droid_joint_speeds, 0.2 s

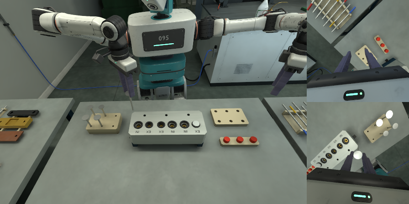R joints 131 45 -109 116 -60 89 -60, 369 -184 256, 0 -1 -100, -82 -57 1, 34. L joints 111 75 -94 96 -83 106 -107, 417 445 228, 0 0 -100, 78 -63 0, 55. Torso joints 341. Base. Camera 858 -93 664, -71 1 -71, 9 99 -7

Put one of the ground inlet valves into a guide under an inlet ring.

[-0.19, -0.79, 0.09, -0.59, 0.08, -0.16, 0.14, 0.81, 0.00, 0.00, 0.00, 0.00, 0.00, 0.00, 0.00, 0.57, -0.001, 0.000, 0.000, 0.00]
